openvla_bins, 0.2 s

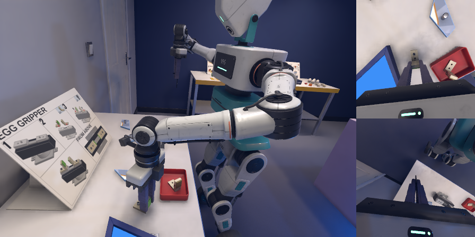R -11 -260 1079, -8 90 43, 44 42 -79, 4. L -97 264 545, -8 90 43, 39 -37 84, 25. Base. Camera 517, 8 -90 -43

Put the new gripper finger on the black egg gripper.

128 128 128 128 128 128 0 130 111 120 127 134 131 0 128 128 128
